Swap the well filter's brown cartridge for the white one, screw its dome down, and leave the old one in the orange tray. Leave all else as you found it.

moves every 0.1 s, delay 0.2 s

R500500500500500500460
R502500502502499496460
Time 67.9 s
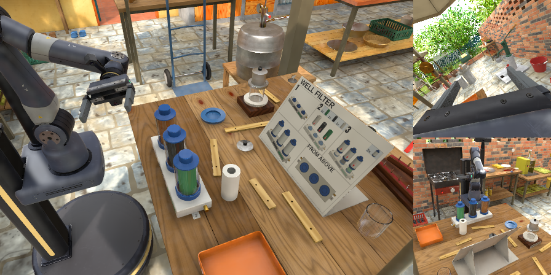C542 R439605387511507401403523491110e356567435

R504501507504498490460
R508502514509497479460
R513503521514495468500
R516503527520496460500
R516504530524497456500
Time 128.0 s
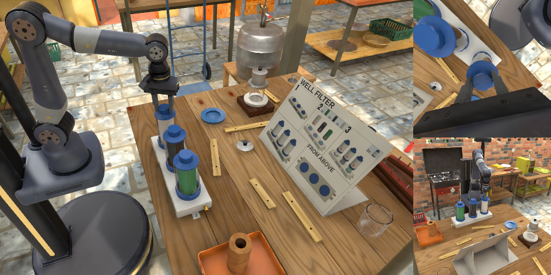C542 R465647448500600500404500527043e384568438

R503499500500558500500
R503499500500557500500
R504499500500557500500
R504499499500558500500
R504499498500557500500
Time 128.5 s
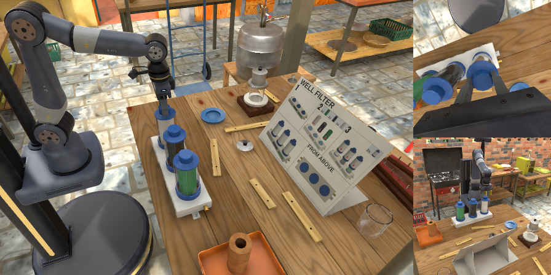C542 R464647449500600500490500599043e384568439

R504499498500557500500
R504499497500558500500
R504499496499559500500
R504500496499557500500
R503500495499557500500
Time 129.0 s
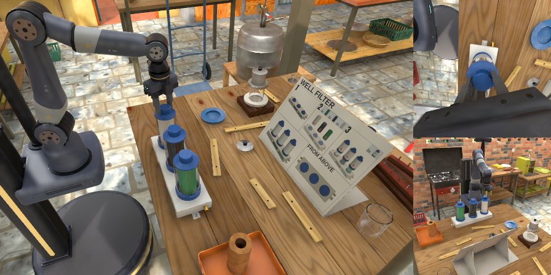C542 R464648450499600501584500555043e384568439

R502500495499558500500
R502500495499558501500
R501500495499558501500
R501500495499558501500
R500500495499558501500
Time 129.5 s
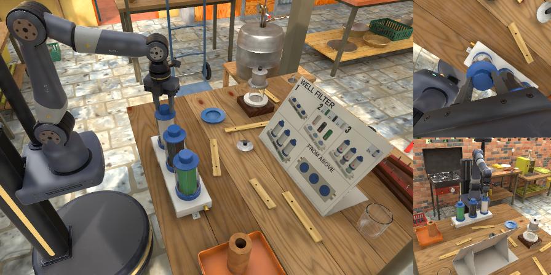C542 R465648450501600501588500452043e384568439

R500499495499554501514
R499499496499533502500
R499500498500512501500
hold
R500499500500496500500
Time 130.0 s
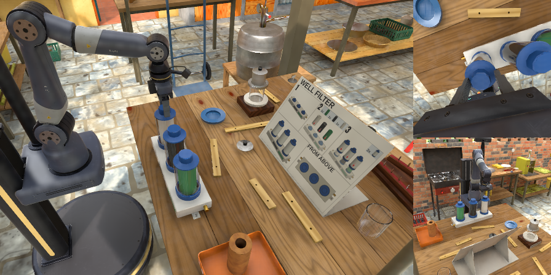C542 R465648448500600500532500405057e384568438

R500499500500478500500
R500500500500460500500
R500499500500452500500
R500499499500450500500
R500499499500450500500
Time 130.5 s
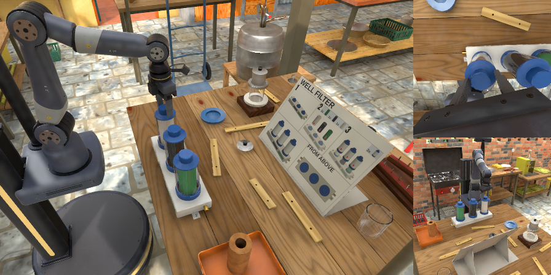C542 R466648448500600500574500433057e384568439

R500500500500450500500
R500500500500450500500
R499500500500451500500
R499500500500451500500
R500500500500454501460
